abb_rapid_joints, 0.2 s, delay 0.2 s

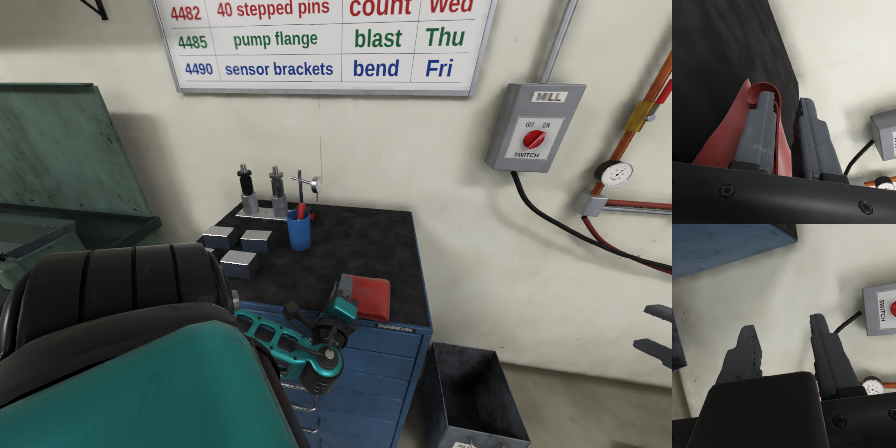R joints 106 27 -134 87 53 26 -36, 567 1 173, 33 89 -31, 24 24 94, 42. L joints -16 57 -36 121 -56 -90 -12, 357 421 41, 73 69 -5, 38 -35 85, 18. Torso joints 264. Camera 92 74 468, 49 70 -51, 82 -57 0
T_ROB_R: MoveAbsJ [106.0,27.5,-134.4,86.9,53.3,25.5,-35.7], vmax, fine, tool0;
T_ROB_R: g_MoveTo 41.7;
T_ROB_L: MoveAbsJ [-16.3,56.7,-35.6,120.7,-55.9,-90.3,-11.9], vmax, fine, tool0;
T_ROB_L: g_MoveTo 18.3;
Set_torso [263.7];

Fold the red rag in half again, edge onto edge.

T_ROB_L: MoveAbsJ [-19.2,62.3,-36.3,122.1,-54.4,-92.3,-21.0], vmax, fine, tool0;
